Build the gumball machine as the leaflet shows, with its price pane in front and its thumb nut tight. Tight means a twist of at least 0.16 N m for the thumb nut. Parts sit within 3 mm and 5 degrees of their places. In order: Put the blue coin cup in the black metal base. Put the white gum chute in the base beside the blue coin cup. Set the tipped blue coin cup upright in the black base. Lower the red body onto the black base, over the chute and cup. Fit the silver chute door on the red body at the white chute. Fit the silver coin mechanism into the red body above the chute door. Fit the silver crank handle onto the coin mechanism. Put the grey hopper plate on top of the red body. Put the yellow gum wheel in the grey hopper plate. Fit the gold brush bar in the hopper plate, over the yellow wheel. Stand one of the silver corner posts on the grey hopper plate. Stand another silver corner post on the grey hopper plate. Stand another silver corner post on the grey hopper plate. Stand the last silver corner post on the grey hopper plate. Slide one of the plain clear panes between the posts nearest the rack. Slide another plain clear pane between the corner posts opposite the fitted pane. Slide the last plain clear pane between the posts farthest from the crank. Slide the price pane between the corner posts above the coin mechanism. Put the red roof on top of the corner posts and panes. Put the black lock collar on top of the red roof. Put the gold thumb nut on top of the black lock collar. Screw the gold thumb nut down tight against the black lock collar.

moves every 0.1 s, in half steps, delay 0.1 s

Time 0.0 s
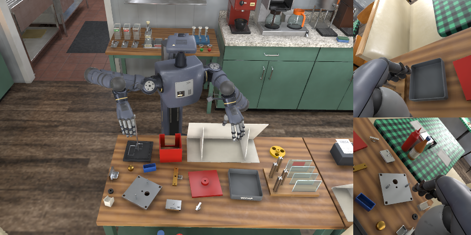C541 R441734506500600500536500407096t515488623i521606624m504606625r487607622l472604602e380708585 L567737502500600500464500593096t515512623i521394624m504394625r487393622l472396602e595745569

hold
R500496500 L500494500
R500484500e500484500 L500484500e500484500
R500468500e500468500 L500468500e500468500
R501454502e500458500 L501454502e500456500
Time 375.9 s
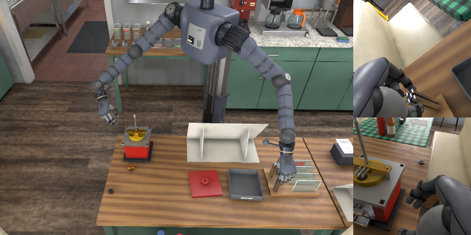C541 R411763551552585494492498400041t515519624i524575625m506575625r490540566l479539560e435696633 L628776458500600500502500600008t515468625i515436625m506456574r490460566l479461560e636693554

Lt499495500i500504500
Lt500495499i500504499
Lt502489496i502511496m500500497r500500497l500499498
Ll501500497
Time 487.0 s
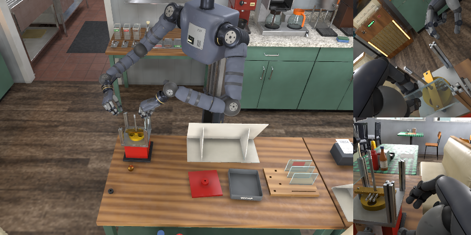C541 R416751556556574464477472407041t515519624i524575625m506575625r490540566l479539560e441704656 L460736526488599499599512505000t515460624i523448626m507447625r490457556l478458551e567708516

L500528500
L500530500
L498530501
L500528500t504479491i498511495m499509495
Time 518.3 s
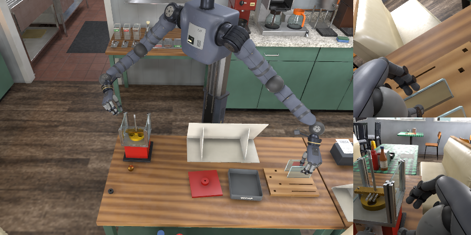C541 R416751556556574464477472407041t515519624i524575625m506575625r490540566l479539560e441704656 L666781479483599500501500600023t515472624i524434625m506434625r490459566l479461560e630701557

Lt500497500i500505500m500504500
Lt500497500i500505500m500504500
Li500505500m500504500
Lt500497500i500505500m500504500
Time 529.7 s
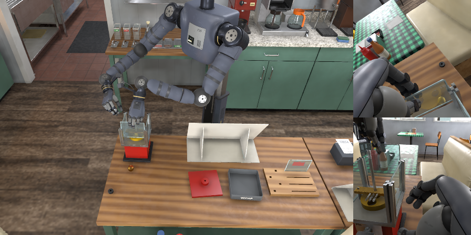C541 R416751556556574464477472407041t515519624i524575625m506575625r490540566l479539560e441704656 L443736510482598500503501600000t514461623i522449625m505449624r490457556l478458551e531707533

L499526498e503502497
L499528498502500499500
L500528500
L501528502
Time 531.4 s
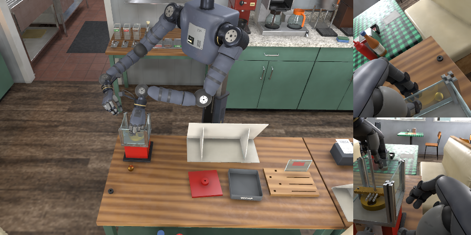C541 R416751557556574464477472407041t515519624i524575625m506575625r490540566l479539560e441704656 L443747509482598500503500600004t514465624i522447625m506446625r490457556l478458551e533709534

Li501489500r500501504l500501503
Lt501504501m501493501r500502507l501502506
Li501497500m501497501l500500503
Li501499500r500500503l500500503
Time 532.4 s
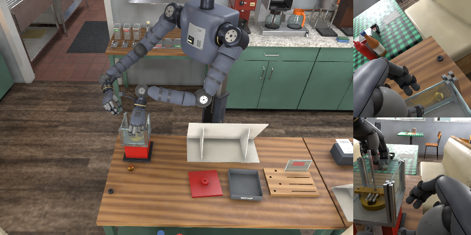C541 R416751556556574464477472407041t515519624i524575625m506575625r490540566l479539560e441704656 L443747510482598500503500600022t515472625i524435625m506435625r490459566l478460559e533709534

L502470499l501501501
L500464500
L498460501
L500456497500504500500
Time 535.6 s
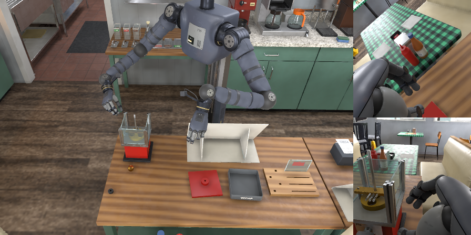C541 R416751557556574464477472407041t515519624i524575625m506575625r490540566l479539560e441704656 L523722473489599503526500597022t515472625i524435625m506434625r490460566l479461560e612692514

L602504480
L606504489e578484571
L611504498499498498500
L611510504499494498500
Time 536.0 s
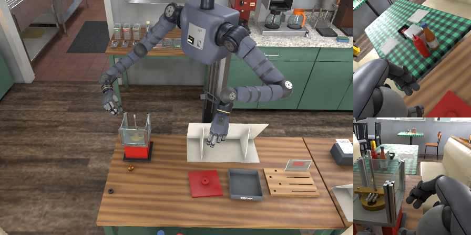C541 R416751556556574464477472407041t515519624i524575625m506575625r490540566l479539560e441704656 L546722470489599503525500597022t515472625i524435625m506434625r490460566l479461560e630686528

L603512507499492498500
L600518507500492500500
L602524506500494500500
L603528510502494499500
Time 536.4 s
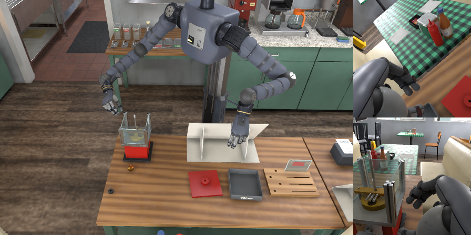C541 R416751556556574464477472407041t515519624i524575625m506575625r490540566l479539560e441704656 L569726472488599502521500598022t515472625i524435625m506434625r490460566l479461560e640686549

L601528517500492500500e508514593
L599528515500492500500e490532593
L600530512501494502500e483530581
L597532512501494502500e478528569
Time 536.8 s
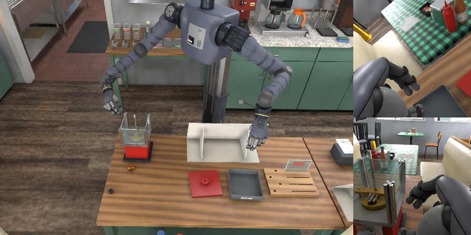C541 R416751557556574464477472407041t515519624i524575625m506575625r490540566l479539560e441704656 L591732475487599502515500599022t515472625i524435625m506434625r490460566l479461560e639691568

L597534515500494500500e482520561
L595534513500494500500e480520549
L598536514500492500500
L598538514501492502500
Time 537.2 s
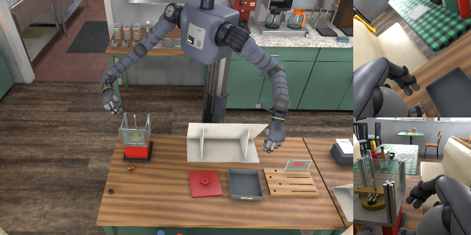C541 R416751556556574464477472407041t515519624i524575625m506575625r490540566l479539560e441704656 L613740478486599501510500599022t515472625i524435625m506434625r490460566l479461560e636694579

L599536515501494502500e491504520
L597534519498496501500e481518518
L594536525498496501500
L594538527501494502500
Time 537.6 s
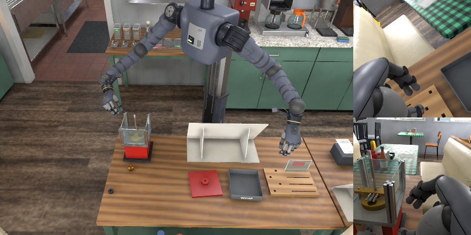C541 R416751556556574464477472407041t515519624i524575625m506575625r490540566l479539560e441704656 L635748482484599501506500600022t515472625i524435625m506434625r490460566l479461560e634695583

L595542526501494502500
L595546526500496500500
L592550526500496500500
L583562523500494503500
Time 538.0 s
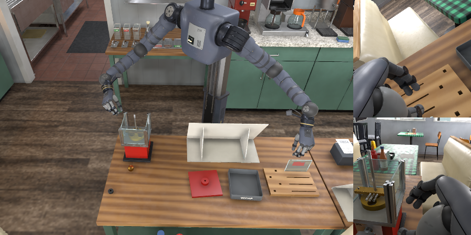C541 R416751557556574464477472407041t515519624i524575625m506575625r490540566l479539560e441704656 L656758488483599501503500600022t515472625i524435625m506434625r490460566l479461560e635695581

L569570519
L548564512
L527552504500498497500
L510542502
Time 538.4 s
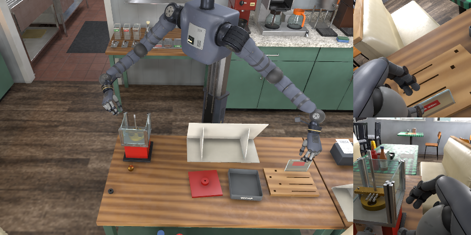C541 R416751556556574464477472407041t515519624i524575625m506575625r490540566l479539560e441704656 L667772490482598500500500600022t515472625i524435625m506434625r490460566l479461560e633699573

L501534502
L497532503
L496530501
L499518498
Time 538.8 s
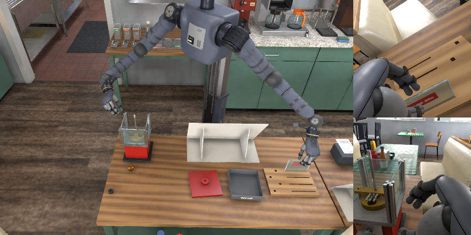C541 R416751557556574464477472407041t515519624i524575625m506575625r490540566l479539560e441704656 L666779491482598500500500600022t515472625i524435625m506434625r490460566l479461560e630701569

hold
hold
hold
hold
hold
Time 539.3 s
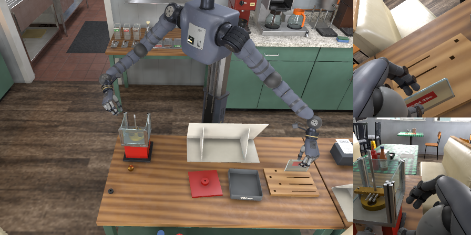C541 R416751557556574464477472407041t515519624i524575625m506575625r490540566l479539560e441704656 L667780490482598500500500600022t515472625i524435625m506434625r490460566l479461560e630701568

L498500501
L500500503
hold
hold
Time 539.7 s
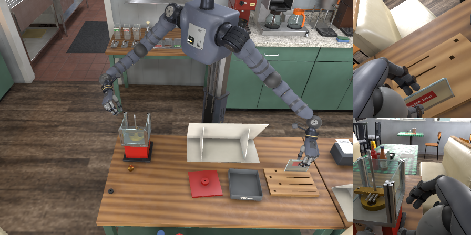C541 R416751556556574464477472407041t515519624i524575625m506575625r490540566l479539560e441704656 L667780491482598500500500600022t515472625i524435625m506434625r490460566l479461560e630701569

hold
L497502500
L496502498t500495500i500504500m500504500
Lt500494500i500505500m500505500
Li500505500m500505500
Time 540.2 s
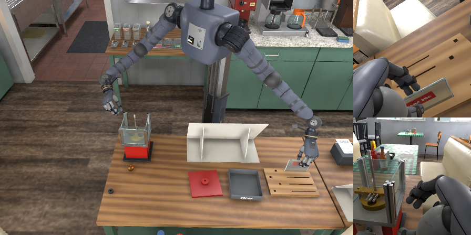C541 R416751556556574464477472407041t515519624i524575625m506575625r490540566l479539560e441704656 L666780491482598500500500600016t515468625i524437625m506437625r490460566l479461560e630702569

Lt500495500i500505500m500505500
Lt500495500i500505500m500505500
Lt500495500i500505500m500505500
Lt500495500i500505500m500506500
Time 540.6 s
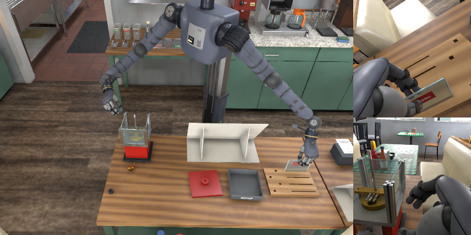C541 R416751556556574464477472407041t515519624i524575625m506575625r490540566l479539560e441704656 L666780491482598500500500600004t515462625i524443626m506443626r490460566l479461560e630702569

Lt500495500i500505500m500506500
Lt500497500i500503500m500501500
Lt501490496i499504498m500504497r500500499l500500499
Lt502481492i498507496m499507495r500500497l500500497
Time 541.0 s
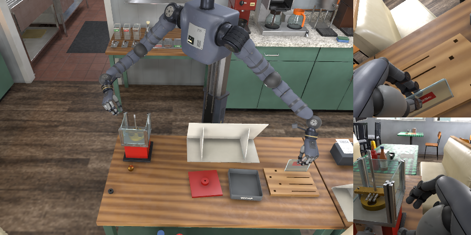C541 R416751557556574464477472407041t515519624i524575625m506575625r490540566l479539560e441704656 L666780491482598500500500600000t515461625i524446626m506446626r490460566l479461559e630702569

Lt502476489i497510495m499511494l501500497
Lt502478490r500500497
Li497511496r500500497l501499497
L498492501
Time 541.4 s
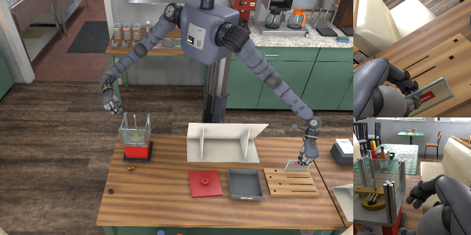C541 R416751556556574464477472407041t515519624i524575625m506575625r490540566l479539560e441704656 L666780490482598500500500600000t515459624i523446625m506446625r490460562l480461556e630702569

L498484501r500500497
L498480501m499511494r500500497l500500498
L498480501
L500480500
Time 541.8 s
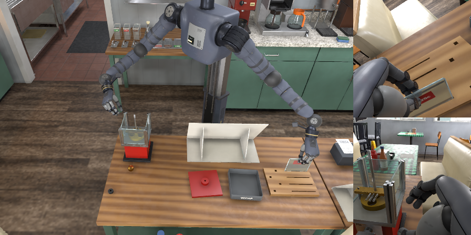C541 R416751556556574464477472407041t515519624i524575625m506575625r490540566l479539560e441704656 L666777491482598500500500600000t515459624i523446625m507446625r491460559l479460553e631701571

L500482500r500499498l500499498
L500490500
L499496498
Lr499499499l500499499
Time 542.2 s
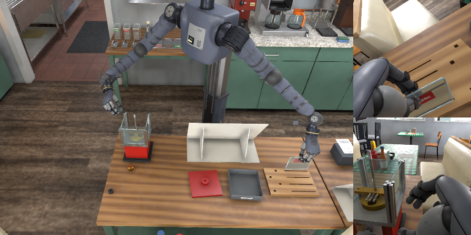C541 R416751556556574464477472407041t515519624i524575625m506575625r490540566l479539560e441704656 L666774491482598500500500600000t515459624i523446625m507446625r491459557l479459551e632700573

hold
L500496500
L499478498r500498499
L493456498
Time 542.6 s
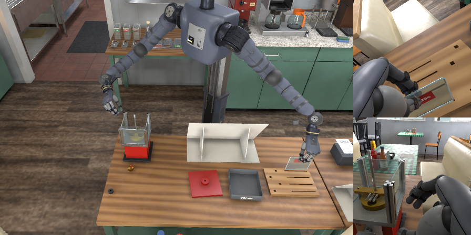C541 R416751556556574464477472407041t515519624i524575625m506575625r490540566l479539560e441704656 L666772490482598500500500600000t515459624i523446625m507446625r490458556l478459551e632699574

L479434493500504500500
L464422488500508500500
L446430477500512500500
L430448467500514500500
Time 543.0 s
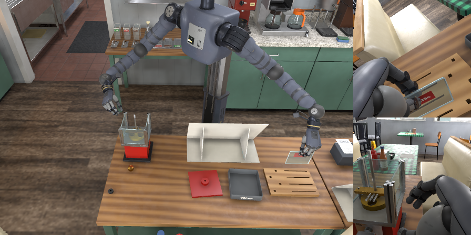C541 R416751557556574464477472407041t515519624i524575625m506575625r490540566l479539560e441704656 L658757487483599501506500600000t515459624i523446625m507446625r490457556l478459551e635694580

L422460460499514498500
L419464460500514497500
L416466462500514497500
L414468466499512498500
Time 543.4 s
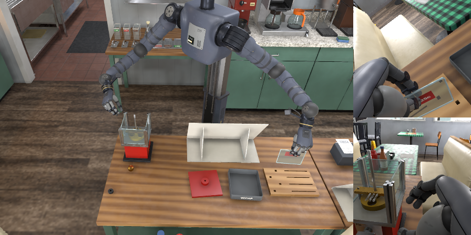C541 R416751556556574464477472407041t515519624i524575625m506575625r490540566l479539560e441704656 L640749479485599503516500599000t515459624i523446625m507446625r490457556l478459551e637693578

L411468472500512500500
L406466475500514500500
L407466483499514498500
L408466487499514498500
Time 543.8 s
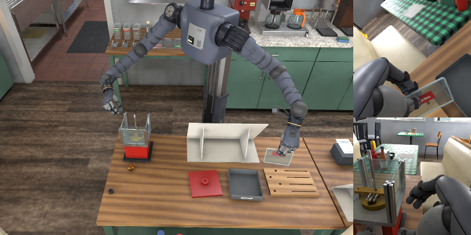C541 R416751556556574464477472407041t515519624i524575625m506575625r490540566l479539560e441704656 L620742474487599504526500597000t515459624i523446625m507446625r490457556l478459551e637693574

L407468490499516498500
L410468490499516498500
L408468491499516498500
L406466491499516498500
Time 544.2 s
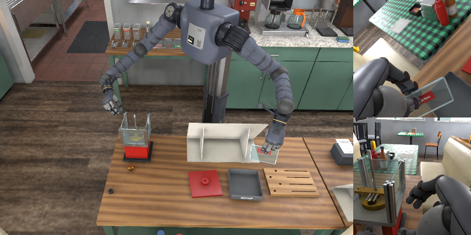C541 R416751557556574464477472407041t515519624i524575625m506575625r490540566l479539560e441704656 L599735472489599504537500593000t515459624i523446625m507446625r490457556l478459551e637693567

L407466490499516498500
L409466489499516498500
L405468494499516498500
L403470498499516498500
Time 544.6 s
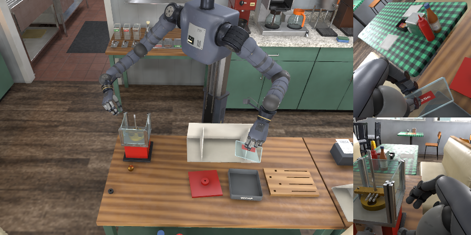C541 R416751556556574464477472407041t515519624i524575625m506575625r490540566l479539560e441704656 L578727470492600504548500587000t515459624i523446625m507446625r490457556l478459551e636693555

L403470498499516498500
L403470498499516498500
L405474497499518498500
L406478498500516500500
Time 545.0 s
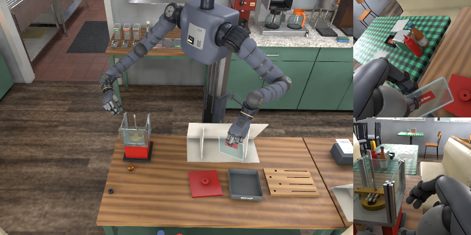C541 R416751556556574464477472407041t515519624i524575625m506575625r490540566l479539560e441704656 L557721469494600504559500580000t515459624i523446625m507446625r490457556l478459551e632692539

L404484502500510500500
L404486508
L405486512
L405486519500498503500
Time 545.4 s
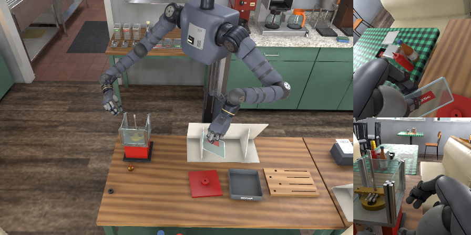C541 R416751556556574464477472407041t515519624i524575625m506575625r490540566l479539560e441704656 L536718471495600505563500578000t515458624i523446625m507446625r490457556l478459551e623689522

L409486530501496504500
L412486540503496503500
L413488544503496503500e420536474
L414490549500494503500
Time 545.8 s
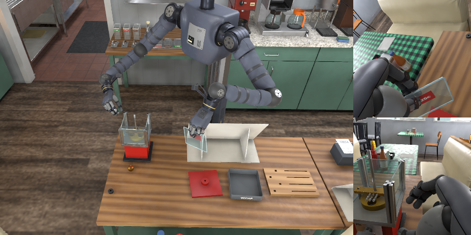C541 R416751556556574464477472407041t515519624i524575625m506575625r490540566l479539560e441704656 L516715479493600506560500580000t515458624i523446625m507446625r490457556l478459551e608694514

L418490558500496503500
L423490564503496503500
L424492566
L425492563501496502500
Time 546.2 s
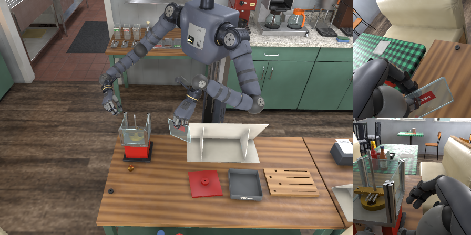C541 R416751556556574464477472407041t515519624i524575625m506575625r490540566l479539560e441704656 L498714492491599506558500582000t515458624i523446625m507446625r490457556l478459551e589703512

L425496560501496502500
L427498559501496502500
L440500550
L459500538501498502500
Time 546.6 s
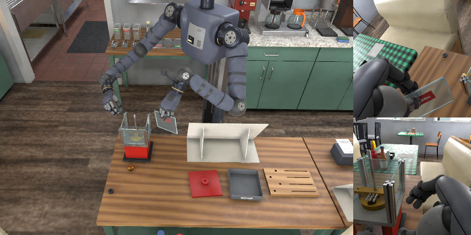C541 R416751556556574464477472407041t515519624i524575625m506575625r490540566l479539560e441704656 L483713505490599507555500583000t515458624i523446625m507446625r490457556l478459551e570708515

L481500521
hold
L503500500
hold
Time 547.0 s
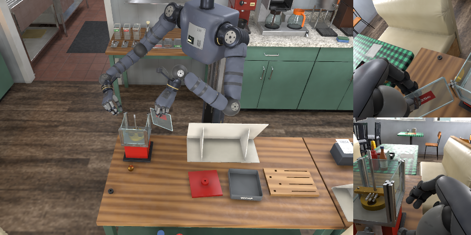C541 R416751556556574464477472407041t515519624i524575625m506575625r490540566l479539560e441704656 L480713508489599507555500584000t515458624i523446625m507446625r490457556l478459551e567708517

hold
hold
Le505486481
L500498500e514462453
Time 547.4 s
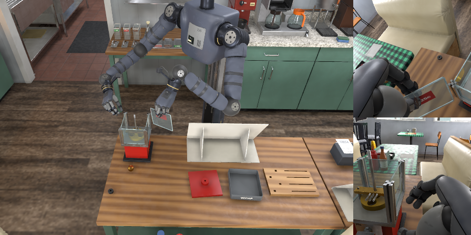C541 R416751557556574464477472407041t515519624i524575625m506575625r490540566l479539560e441704656 L480713508490599507555500584000t515458624i523446625m507446625r490457556l478459551e567707515

Le518444439
L502500499500500500500t502480491i499511495e518436439
Le516434443
Le511432447
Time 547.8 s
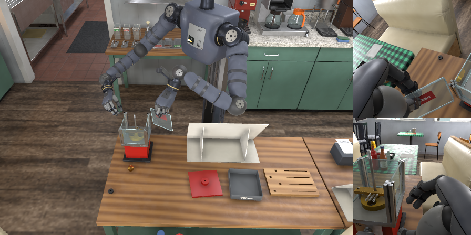C541 R416751556556574464477472407041t515519624i524575625m506575625r490540566l479539560e441704656 L480713508490599506555500584000t515459624i524447625m507446625r490457556l478459551e571694502

Li498508497e507432454
Le504432461
Le502432465
Le499432467
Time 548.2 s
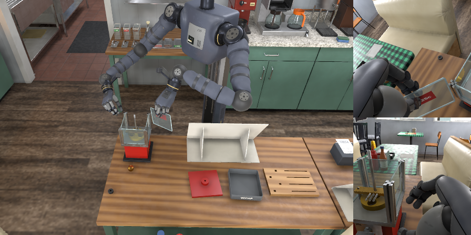C541 R416751557556574464477472407041t515519624i524575625m506575625r490540566l479539560e441704656 L480713508490599506555500584000t515459624i524446625m507446625r490457556l478459551e572679493

Le496434473
Le494434477
Le492434481
Le489434483
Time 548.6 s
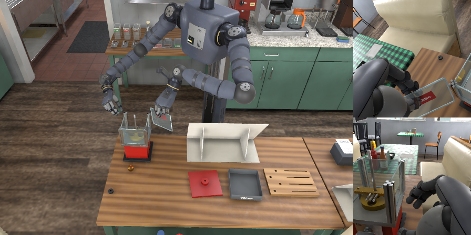C541 R416751556556574464477472407041t515519624i524575625m506575625r490540566l479539560e441704656 L480713508490599507555500584000t515459624i524446625m507446625r490457556l478459551e571664487

Le487434487
Le487436490
Le487444493
hold
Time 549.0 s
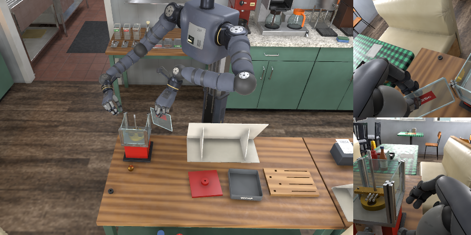C541 R416751556556574464477472407041t515519624i524575625m506575625r490540566l479539560e441704656 L480713508489599507554500584000t515459624i524446625m507446625r490457556l478459551e568651485

hold
hold
hold
L498500514500496500500
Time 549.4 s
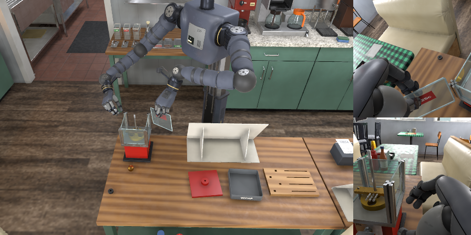C541 R416751556556574464477472407041t515519624i524575625m506575625r490540566l479539560e441704656 L480713508490599507555500584000t515459624i524446625m507446625r490457556l478459551e568650485

L495500532500492500500
L489498550501486502500e448506506
L480498562501480502500t503480492i497510496
L473500568500478503500
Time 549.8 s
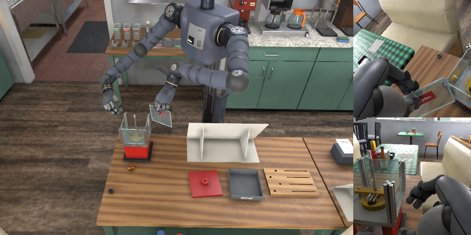C541 R416751556556574464477472407041t515519624i524575625m506575625r490540566l479539560e441704656 L478713517488599506545500589000t515459624i524446625m507446625r490457556l478459551e557652486

L467500568501478504500
L464498560501478504500e411516530
L460500553501480502500
L454500545500480503500
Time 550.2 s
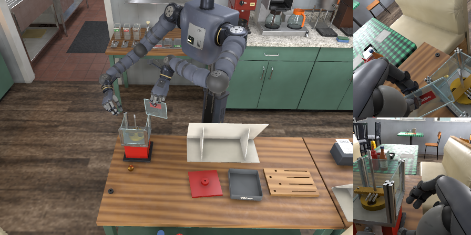C541 R416751556556574464477472407041t515519624i524575625m506575625r490540566l479539560e441704656 L470713531484599505530500595000t515459624i524446625m507446625r490457556l478459551e538657493

L450504543500480503500
L443506538500482503500
L438506532498482504500e434510548
L436510523498482504500
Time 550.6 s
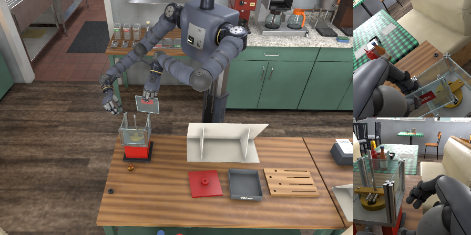C541 R416751556556574464477472407041t515519624i524575625m506575625r490540566l479539560e441704656 L457714539481598501515502599000t515459624i524446625m507446625r490457556l478459551e522661503

L437514514500484503500
L449514507500488503500
L461510503500492503500
L480506501
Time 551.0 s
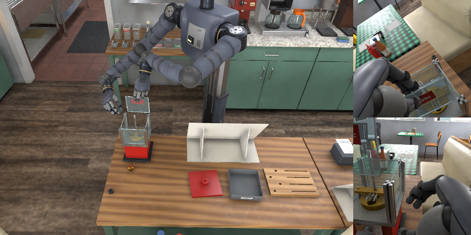C541 R416751557556574464477472407041t515519624i524575625m506575625r490540566l479539560e441704656 L445717541480598499506502600000t516459624i523446625m507446625r490457556l478459551e514663511

hold
hold
hold
L500500503
